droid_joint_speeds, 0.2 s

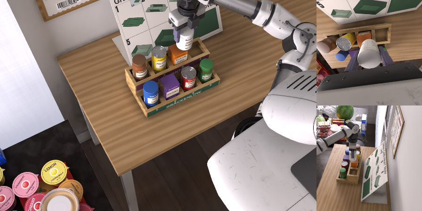R joints 68 109 -74 100 -68 101 39, 698 -111 1051, 0 1 -100, -2 -100 -1, 55. Torso joints 586. Base. Camera 71 437 2067, 39 -27 -88, -57 -82 0

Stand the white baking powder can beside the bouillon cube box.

[0.17, -0.06, -0.07, -0.21, -0.11, 0.03, -0.14, 0.54, -0.001, 0.000, 0.000, 0.00]
